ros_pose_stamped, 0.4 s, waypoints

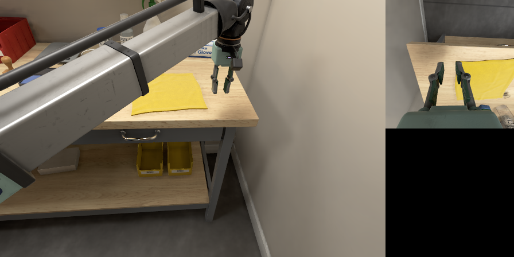R 619 -612 1011, 0 0 -100, -9 100 0, 26. Base. Camera 45 -450 1357, 74 -11 -66, -9 -99 6
pose: {position: {x: 0.6189, y: -0.6119, z: 1.0114}, orientation: {x: 0.043, y: -0.999, z: -0.001, w: 0.002}}
gripper: {position: 0.0262}
base: {forward: 0.0000, left: 0.0000, turn_left: 0.000}

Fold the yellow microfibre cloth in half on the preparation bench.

pose: {position: {x: 0.7802, y: -0.5732, z: 0.9596}, orientation: {x: 0.062, y: -0.998, z: 0.001, w: -0.001}}
